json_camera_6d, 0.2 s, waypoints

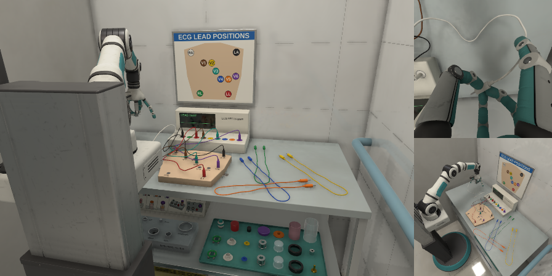R -369 -113 1486, -3 92 38, -36 -37 86, 9, tips 0 -13 130, 89 -29 145, 7 10 131, -7 10 131, -90 -29 145. Base. Camera 570, -3 -94 -35
{"arm": {"position": [-0.369, -0.113, 1.486], "rotation": [-0.932, 0.108, -0.347, -0.361, -0.365, 0.858], "gripper": 0.009, "thumb": [0.000, -0.013, 0.130], "index": [0.089, -0.029, 0.145], "middle": [0.007, 0.010, 0.131], "ring": [-0.007, 0.010, 0.131], "little": [-0.090, -0.029, 0.145]}, "base": [0.000, 0.000, 0.000]}

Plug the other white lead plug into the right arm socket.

{"arm": {"position": [-0.323, -0.129, 1.515], "rotation": [-0.981, -0.041, -0.192, -0.148, -0.487, 0.861], "gripper": 0.000, "thumb": [0.000, -0.005, 0.124], "index": [0.089, -0.029, 0.145], "middle": [0.003, 0.003, 0.125], "ring": [-0.002, 0.002, 0.124], "little": [-0.089, -0.029, 0.145]}, "base": [0.000, 0.000, 0.000]}
